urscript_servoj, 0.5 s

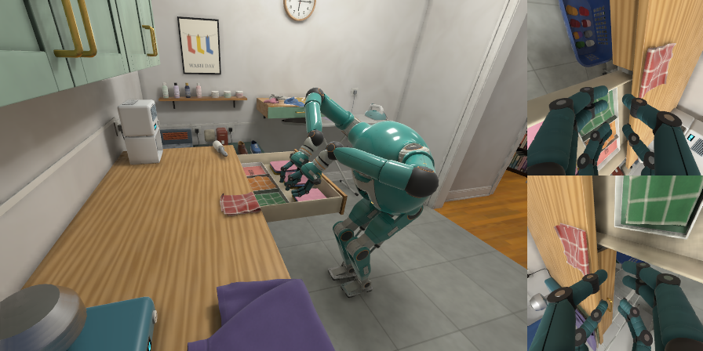R joints 152 33 -116 96 -99 46 95, 597 82 941, 61 18 -77, -77 -10 -63, 20, tips 0 -19 145, 12 18 147, -12 18 146. L joints 106 76 -66 118 -114 68 65, 596 160 942, 61 -18 -77, 77 -9 63, 20, tips 0 19 146, 12 -18 147, -12 -18 147. Torso joints 372. Base. Camera 946 958 1433, -24 -86 -44, -97 26 3
servoj([2.6563, 0.5731, -2.0304, 1.6810, -1.7360, 0.8020, 1.6541]) # right
rq_move(214) # right
set_thumb([0.000, -0.019, 0.145]) # right
set_index([0.012, 0.018, 0.147]) # right
set_middle([-0.012, 0.018, 0.146]) # right
servoj([1.8521, 1.3231, -1.1522, 2.0637, -1.9861, 1.1824, 1.1297]) # left
rq_move(215) # left
set_thumb([0.000, 0.019, 0.146]) # left
set_index([0.012, -0.018, 0.147]) # left
set_middle([-0.012, -0.018, 0.147]) # left
set_torso([0.372])
set_base([0.000, 0.000, 0.0000])

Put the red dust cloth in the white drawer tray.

servoj([2.6563, 0.5775, -2.0314, 1.6850, -1.7386, 0.8000, 1.6556]) # right
set_middle([-0.012, 0.018, 0.147]) # right
servoj([1.8541, 1.3167, -1.1533, 2.0618, -1.9889, 1.1865, 1.1326]) # left
set_index([0.012, -0.019, 0.147]) # left
set_base([0.000, 0.033, 0.0014])
